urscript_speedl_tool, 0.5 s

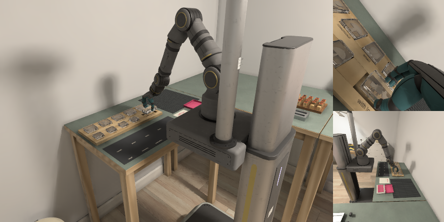R -109 536 1148, 4 100 7, -73 -2 68, 36, tips 12 14 104, 17 62 105, 3 63 106. Base. Camera 584, -1 44 90, 100 2 0

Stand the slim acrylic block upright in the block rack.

speedl(in_tool([0.001, 0.000, 0.006, 0.01, 0.00, 0.00]), a=5)
rq_move(187)
set_thumb([0.000, 0.000, 0.000])
set_index([0.000, 0.000, 0.000])
set_middle([0.000, 0.000, 0.000])
set_base([0.000, 0.000, 0.000])
